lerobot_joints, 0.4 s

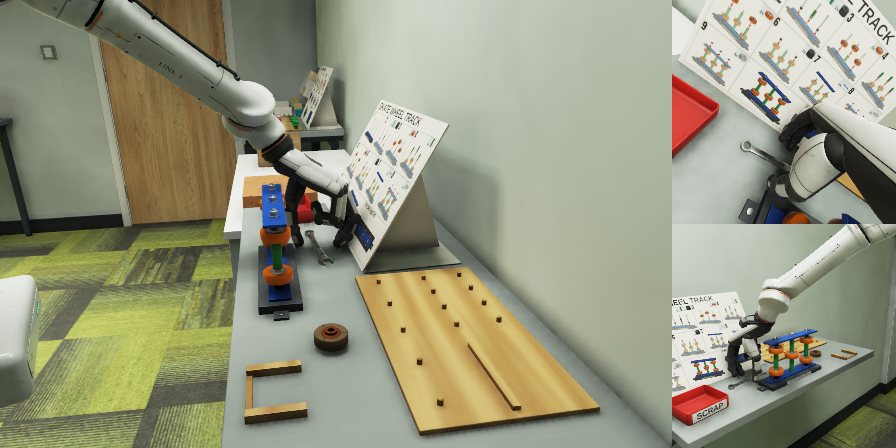R joints -7 23 104 -43 30 45, 702 44 823, -6 -1 -100, 95 -30 -5, 62, tips 21 28 177, 34 115 177, 9 107 178, -14 57 94, -30 56 84. Torso joints 406. Base. Camera 313 -785 1192, 43 83 -35, 88 -47 -2
{"j1.pos": -7.2, "j2.pos": 23.0, "j3.pos": 103.9, "j4.pos": -42.8, "j5.pos": 30.5, "j6.pos": 44.6, "grip.pos": 46, "thumb_x.pos": 20.7, "thumb_y.pos": 27.6, "thumb_z.pos": 177.0, "index_x.pos": 33.6, "index_y.pos": 115.4, "index_z.pos": 177.2, "middle_x.pos": 8.7, "middle_y.pos": 106.9, "middle_z.pos": 177.7, "ring_x.pos": -14.1, "ring_y.pos": 57.2, "ring_z.pos": 93.6, "little_x.pos": -30.1, "little_y.pos": 55.6, "little_z.pos": 84.4, "t1.pos": 405.7, "forward.pos": 0.0, "left.pos": 0.0, "turn_left.pos": 0.0}

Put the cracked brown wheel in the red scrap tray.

{"j1.pos": -7.2, "j2.pos": 19.8, "j3.pos": 101.7, "j4.pos": -38.6, "j5.pos": 36.0, "j6.pos": 36.7, "grip.pos": 42, "thumb_x.pos": 20.8, "thumb_y.pos": 28.1, "thumb_z.pos": 177.3, "index_x.pos": 33.7, "index_y.pos": 105.4, "index_z.pos": 177.8, "middle_x.pos": 8.8, "middle_y.pos": 106.0, "middle_z.pos": 178.2, "ring_x.pos": -14.1, "ring_y.pos": 57.2, "ring_z.pos": 93.6, "little_x.pos": -29.8, "little_y.pos": 56.1, "little_z.pos": 83.6, "t1.pos": 405.8, "forward.pos": 0.0, "left.pos": 0.1, "turn_left.pos": 0.0}
